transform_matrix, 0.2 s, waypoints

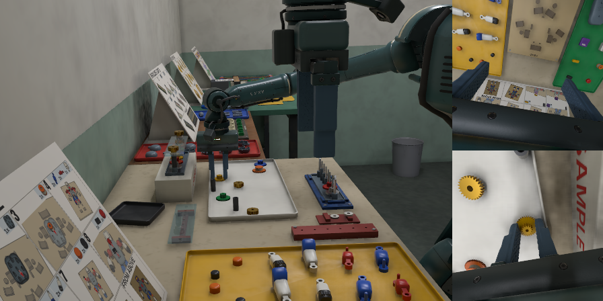R 563 -366 20, 0 0 -100, 100 3 0, 24. L 426 376 305, 0 0 -100, 0 100 0, 110. Base. Camera 514 903 429, 2 -97 -26, -100 -1 -4
right matrix: -0.026 1.000 0.000 0.563 1.000 0.026 0.000 -0.366 0.000 0.000 -1.000 0.020; gripper: 0.024
left matrix: -1.000 -0.001 0.001 0.426 -0.001 1.000 0.000 0.376 -0.001 0.000 -1.000 0.305; gripper: 0.110
base: 0.000 0.000 0.000

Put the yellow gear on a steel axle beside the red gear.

right matrix: -0.026 1.000 -0.001 0.563 1.000 0.026 0.000 -0.367 0.000 -0.001 -1.000 0.020; gripper: 0.000
